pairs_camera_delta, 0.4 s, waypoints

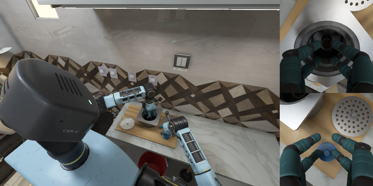R 167 230 823, -8 37 93, 96 -21 17, 19, tips 19 -18 131, 19 18 131, -19 18 131, -19 -18 131. L 67 148 900, 5 75 66, 37 60 -71, 17, tips 19 17 131, 19 -16 131, -19 -17 131, -19 16 130. Base. Camera 1660, -5 -75 -66

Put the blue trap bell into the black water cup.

R: position x=+0 y=+4 z=+3 rotation rx=+0.0 ry=+0.0 rz=-0.1 thumb thumb_x=+0 thumb_y=+0 thumb_z=+0 index index_x=+0 index_y=+0 index_z=+0 middle middle_x=+0 middle_y=+0 middle_z=+0 ring ring_x=+0 ring_y=+0 ring_z=+0 | L: position x=-4 y=-36 z=-31 rotation rx=-0.2 ry=-0.1 rz=+0.1 grip=+2 thumb thumb_x=+0 thumb_y=+1 thumb_z=+0 index index_x=+0 index_y=-1 index_z=+0 middle middle_x=+0 middle_y=+0 middle_z=+1 ring ring_x=+0 ring_y=+1 ring_z=+1 | base forward=+0 left=+0 turn_left=+0.0
